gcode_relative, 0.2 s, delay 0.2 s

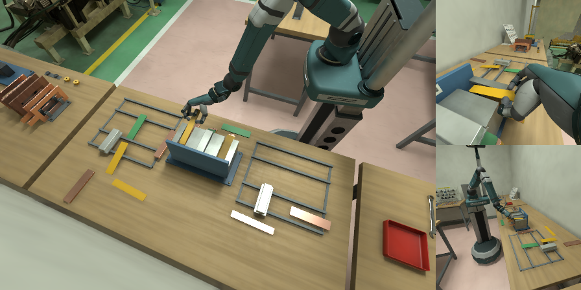R 592 338 120, 17 64 -75, 98 -17 8, 11, tips 17 28 107, 18 64 108, 7 44 67. Base. Camera 382 833 842, 10 -49 -87, -98 -19 -1

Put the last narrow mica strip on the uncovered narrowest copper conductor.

G91 G1 X0.0 Y-0.4 Z-10.7 A0.3 B0.1 C-0.1 S7.6
